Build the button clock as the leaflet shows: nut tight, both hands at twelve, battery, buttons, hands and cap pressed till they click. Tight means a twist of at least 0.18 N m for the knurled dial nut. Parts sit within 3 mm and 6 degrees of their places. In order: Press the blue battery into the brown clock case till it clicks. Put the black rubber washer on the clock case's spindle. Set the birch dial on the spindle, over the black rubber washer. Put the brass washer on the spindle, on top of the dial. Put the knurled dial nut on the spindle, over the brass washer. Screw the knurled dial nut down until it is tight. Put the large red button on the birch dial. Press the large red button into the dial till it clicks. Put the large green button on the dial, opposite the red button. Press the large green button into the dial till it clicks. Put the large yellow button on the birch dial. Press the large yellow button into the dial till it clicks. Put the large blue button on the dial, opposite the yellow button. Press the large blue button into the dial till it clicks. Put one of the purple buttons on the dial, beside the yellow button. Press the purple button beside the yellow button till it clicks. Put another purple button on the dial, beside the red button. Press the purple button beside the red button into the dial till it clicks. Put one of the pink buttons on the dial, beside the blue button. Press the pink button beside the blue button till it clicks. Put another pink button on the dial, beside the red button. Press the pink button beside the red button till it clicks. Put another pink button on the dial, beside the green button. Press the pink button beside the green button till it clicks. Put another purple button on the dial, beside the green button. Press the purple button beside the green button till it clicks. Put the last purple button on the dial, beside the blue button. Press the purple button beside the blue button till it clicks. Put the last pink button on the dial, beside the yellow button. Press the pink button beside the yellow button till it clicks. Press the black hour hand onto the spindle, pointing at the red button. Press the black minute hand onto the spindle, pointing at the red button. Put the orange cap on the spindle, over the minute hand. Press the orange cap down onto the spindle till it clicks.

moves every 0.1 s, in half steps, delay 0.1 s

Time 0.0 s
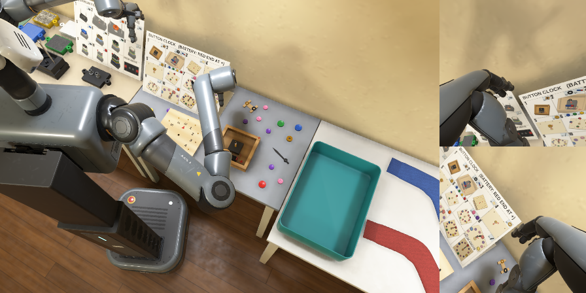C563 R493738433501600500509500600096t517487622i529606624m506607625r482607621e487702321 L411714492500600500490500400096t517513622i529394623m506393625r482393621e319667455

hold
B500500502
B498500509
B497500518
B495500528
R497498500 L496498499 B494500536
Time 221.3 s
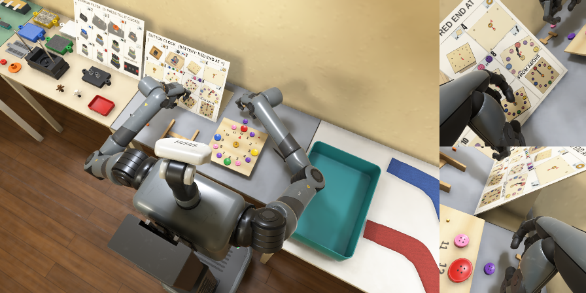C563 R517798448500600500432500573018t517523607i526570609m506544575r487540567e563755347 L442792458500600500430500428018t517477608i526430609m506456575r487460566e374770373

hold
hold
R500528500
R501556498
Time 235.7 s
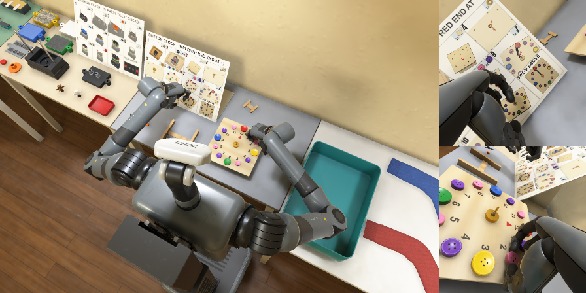C563 R526807414500600500432500573009t516528607i525562609m506545563r486542557e578763315 L442792458500600500430500428018t517477608i526430609m506456575r487460566e374770373

R500502500
hold
hold
Rt502502499i500496498
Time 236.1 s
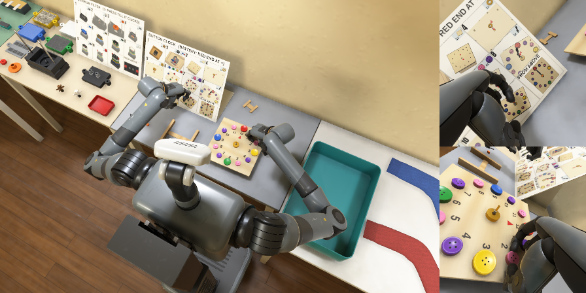C563 R526807414500600500432500573009t516529607i525562609m506545563r486542557e578763315 L442792458500600500430500428018t517477608i526430609m506456575r487460566e374770373

Rt501501500i500499500
Rt500499500i500501500
Rt499498500i500501500
Rt499498500i500502500
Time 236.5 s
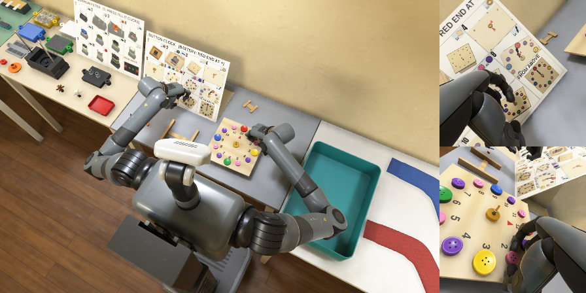C563 R526807414500600500432500573010t517528607i525563609m506545563r486542557e578763315 L442792458500600500430500428018t517477608i526430609m506456575r487460566e374770373

Rt500497500i500502500
Rt500494501i501507500m500500502r500499502
Rt501495500i501508500m500499505r500499505
Rt501498500i501508500m500500506r500498506
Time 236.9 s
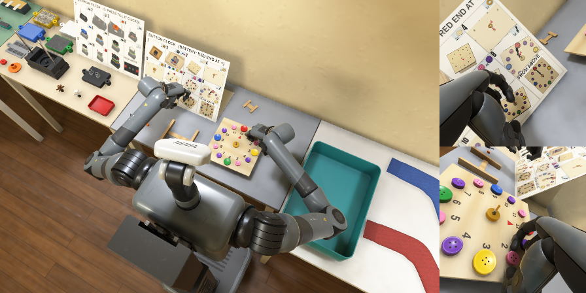C563 R526807414500600500432500573017t516523608i526567609m506545564r487542558e578763314 L442792458500600500430500428018t517477608i526430609m506456575r487460566e374770373

Rm500500506r500499506
R500498500i500503500m500500506r500499505
R500490500m500499505r500500504
R502482499i500499500
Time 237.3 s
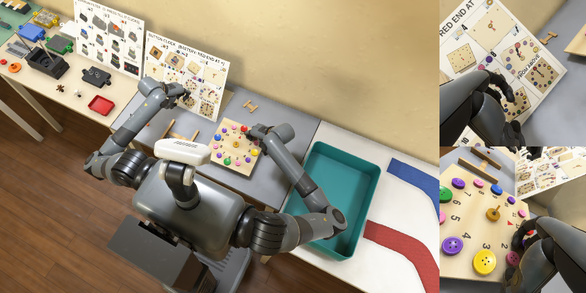C563 R526807414500600500432500573020t517522608i526573609m506544573r487540565e578763315 L442792458500600500430500428018t517477608i526430609m506456575r487460566e374770373

R512484491i500497500m500500502
R520492482m500500501
R519500485
R514506490
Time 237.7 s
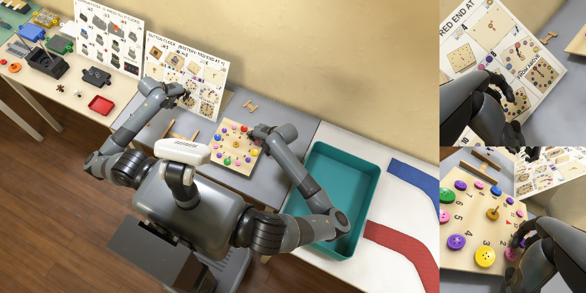C563 R529805411500600500432500573019t517522608i526571609m506544575r487540566e580761311 L442792458500600500430500428018t517477608i526430609m506456575r487460566e374770373

R507510496
R501512498
hold
hold
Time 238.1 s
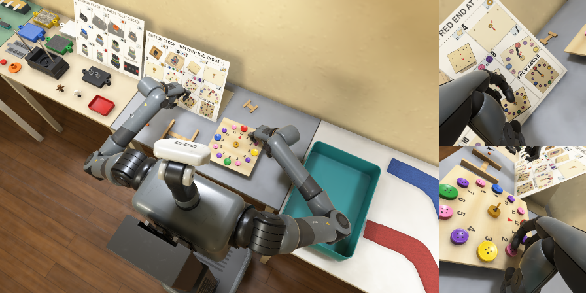C563 R530806411500600501432499573019t517522608i526570608m506544575r487540566e580761311 L442792458500600500430500428018t517477608i526430609m506456575r487460566e374770373

R508488500498504499500i500500502 L479506497t500498500i500503500
R515462500498510499500 L453514496500498500500t500498499i500502499
R523426502500516500500 L423522491t500493498i499507497m500500498r500500498
R532402502500522500500i500500499 L399528487500498500500t500499500i500501500m500499500r500500501
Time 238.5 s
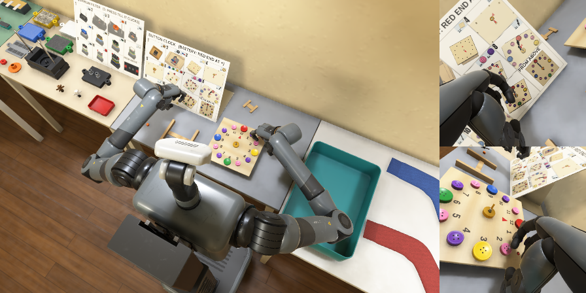C563 R533798411500600500437500578018t517522608i526570610m506544575r487540566e582758310 L433795457500600500431500428014t518475607i526433608m506456575r487460566e371769367

R552398503500526500500i500500499 L387534486500496500500t500496499i499505499m500500499r500500499
R575412503500530500500 L383536487t500502501i500499502m500500501r500500501
R599440505500532500500 L380536486500498500500t500499500i500503500
R611466506500532500500 L383536487500496500500t500502501i500498501
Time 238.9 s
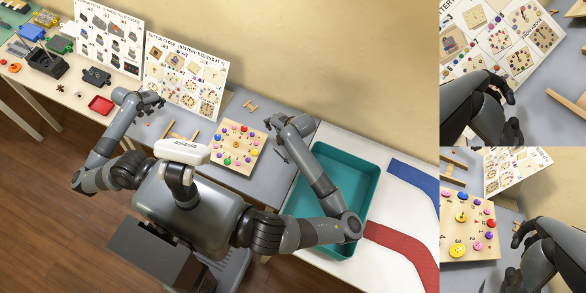C563 R549779412500600500455500589018t517522608i526570609m506544575r487540566e587751306 L407803454500600501432500427011t517473607i526435608m506456574r487460566e366767353

R621484505500532500500 L387536488498496501500
R621496505499532498500 L398538490
R617506504499530498500 L425536491500498500500
R607512505500528500500 L455532493
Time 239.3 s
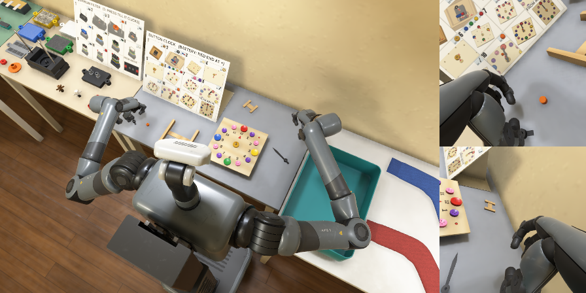C563 R572778413500600500475500597018t517522608i526570609m506544575r487540566e589747302 L387810452500600500434500425012t518474608i526434609m506456575r487460566e364765348

R577518502502522499500 L481518497
R548524502501514498500
R521518501
hold
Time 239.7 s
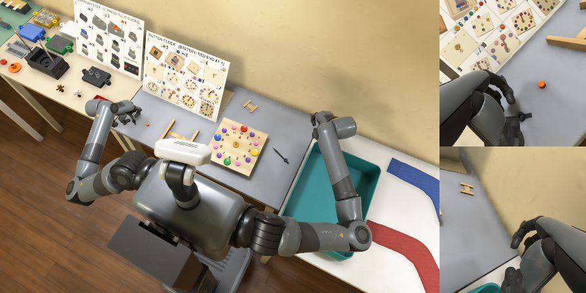C563 R587782413500600500489500599018t517522608i526570609m506544575r487540566e589747301 L383813451500600500434500425012t518474608i526434609m506456575r487460566e364766347

hold
hold
L501516504
L500532506
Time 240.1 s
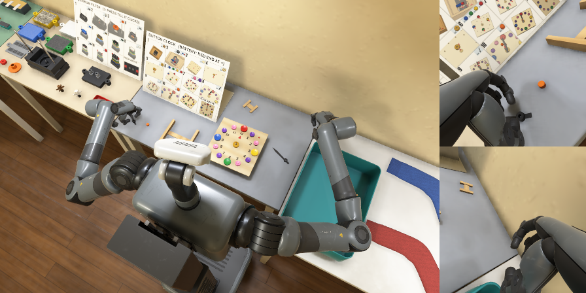C563 R587782413500600500489500599018t517522608i526570609m506544575r487540566e589747301 L383814452500600500434500425012t518474608i526434609m506456575r487460566e365766347

L499534504
L501528502
L502516499
hold
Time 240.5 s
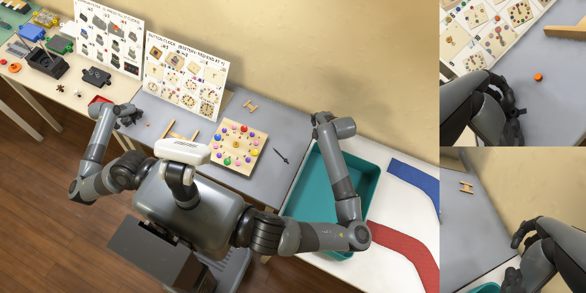C563 R586782413500600500489500599018t517522608i526570609m506544575r487540566e589747301 L383820452500600500434500425012t517474607i526434609m506456575r487460566e366767348

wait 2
L499502498t500495500i500504500
L499500498
Li500505500
Li500504500
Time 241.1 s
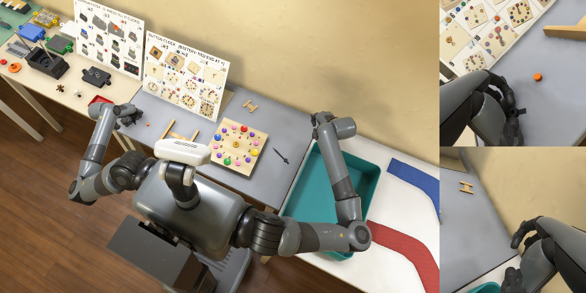C563 R587782413500600500489500599018t517522608i526570609m506544575r487540566e589747301 L383820452500600500434500425007t517470607i525437609m506456575r487460566e366767348

Li500504500
L499498498t500499500i500504500
Lt500502500i500501500
Lt501499499i500502499m500500498r500500498
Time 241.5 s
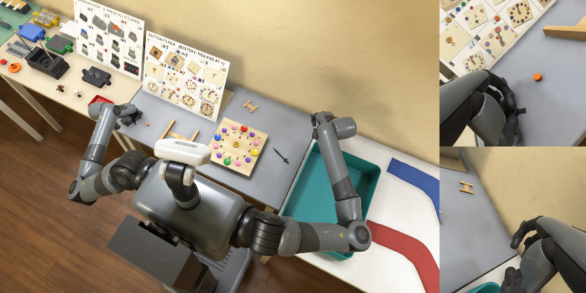C563 R587782413500600500489500599018t517522608i526570609m506544575r487540566e589747301 L383820452500600500434500425004t517469607i525441609m506456575r487460566e366767347

Lt501496498i500503497m500500497r500500497
Lt501495498
Lt501494498i500505498m500500497r500500497
Lm500500497r500500497
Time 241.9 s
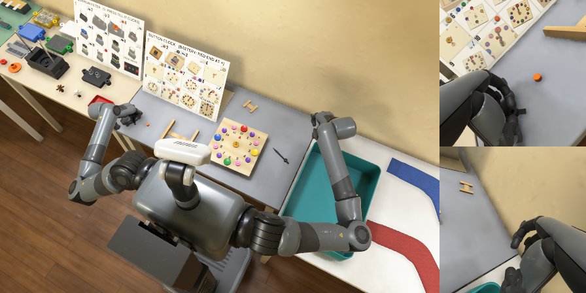C563 R587782413500600500489500599018t517522608i526570609m506544575r487540566e589747301 L383820452500600500434500425003t517469606i525442607m506456572r487460564e366767347

Lm500500497
Li500505498m500500497r500500497
L500498500t501495499m500500497
Li500506498m500500497r500499497
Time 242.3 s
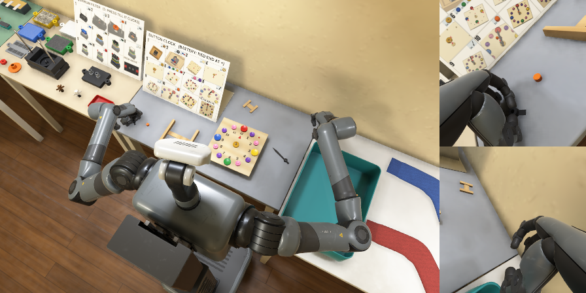C563 R586782413500600500489500599018t517522608i526570609m506544575r487540566e589747301 L383819452500600500434500425002t517468607i525442608m506456568r487460560e366767347

hold
Lt501494498m500500497r500499498
hold
L502496499
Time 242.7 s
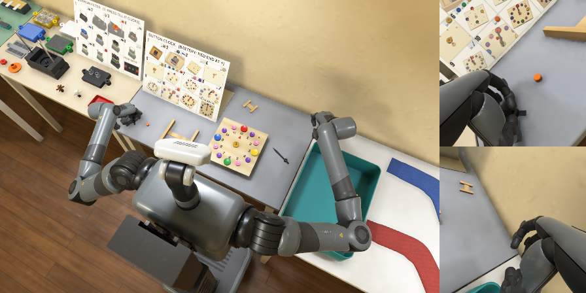C563 R586782413500600500489500599018t517522608i526570609m506544575r487540566e589747301 L383819452500600500434500425002t517468607i525443609m506456565r487459558e366767347

L508476498500502500500m500499499r500499499
L515450496500506500500
L532418489500512500500
L553400482500516500500
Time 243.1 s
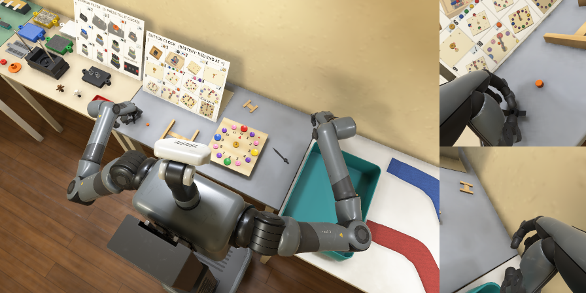C563 R586782414500600500489500599018t517522608i526570609m506544575r487540566e589747301 L385814452500600500433500426002t516468607i525443609m506455563r487458557e365766347

L582412472498520501500
L604436464498522501500
L620466460500522500500
L628490458499522498500
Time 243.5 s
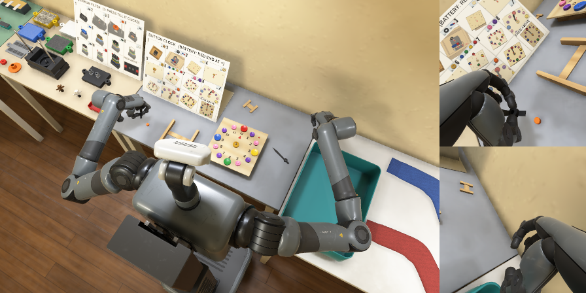C563 R586782413500600500489500599018t517522608i526570609m506544575r487540566e589747301 L405795445499600500422499438002t516468607i525443609m506455563r486458556e362762348

L630498460499520498500
L628500458500520500500
L628500458500522500500e515516542
L628498458499522498500
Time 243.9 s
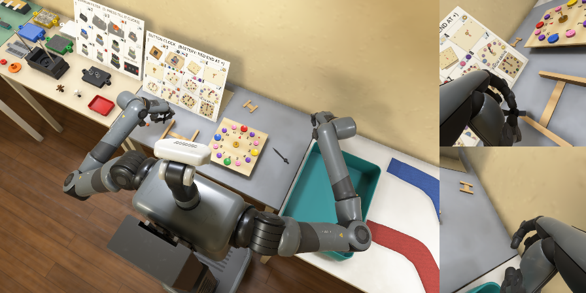C563 R586782413500600500489500599018t517522608i526570609m506544575r487540566e589747301 L429794437499600500414499449002t516468607i525443609m506455563r486458556e363763352

L628498458499520498500
L628500458499520498500
L628500458499520498500
L628500458499520498500e558528578
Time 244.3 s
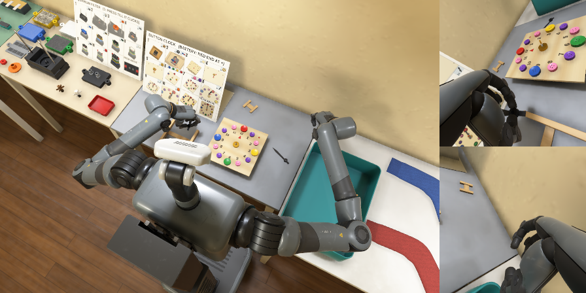C563 R586782413500600500489500599018t517522608i526570609m506544575r487540566e589747301 L461794427499600500406499465002t516468607i525443609m506455563r486458556e371768370

L628500460499520498500e574534576
L626500461499522498500e585532571
L626502459501522498500e593528564
L616508461502518499500e592524550
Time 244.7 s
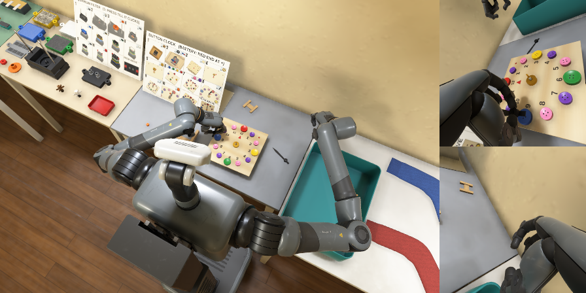C563 R587782414500600500489500599018t517522608i526570609m506544575r487540566e589748301 L489795418499600500402499480002t516468607i525443609m506455563r486458556e389774386

L586518473499514498500
L554524484499510498500
L525518491499506498500
hold
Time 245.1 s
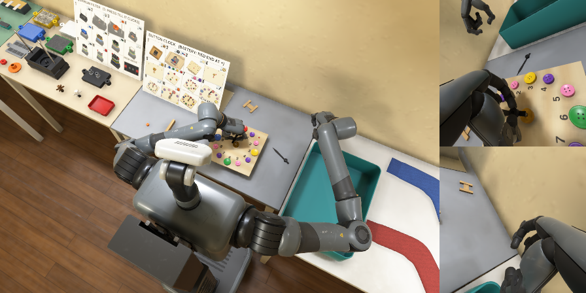C563 R587782413500600500489500599018t517522608i526570609m506544575r487540566e589747300 L504798413499600500401499489002t516468607i525443609m506455563r486458556e399777391

L500502500
hold
L500502500i499506496
L500508500
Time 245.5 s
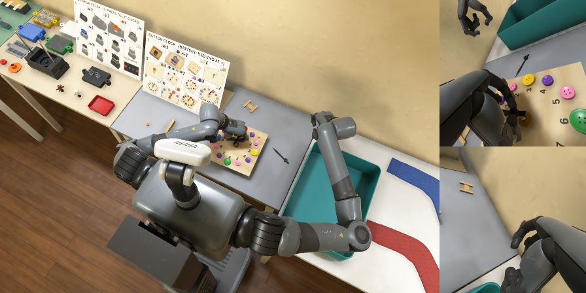C563 R587782413500600500489500599018t517522608i526570609m506544575r487540566e589747301 L505799413500600500400500490002t516468607i525443609m506455563r486458556e399777391

L500514500
L500516500
L500512500
L500506500
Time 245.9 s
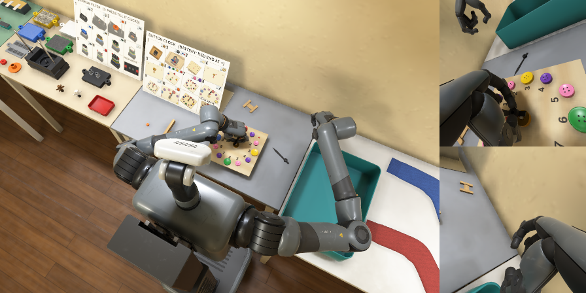C563 R586782413500600500489500599018t517522608i526570609m506544575r487540566e589748301 L505801413500600500400500490002t516468607i525443609m506455563r486458556e399778390

L500502500500498500500
hold
hold
L500512500
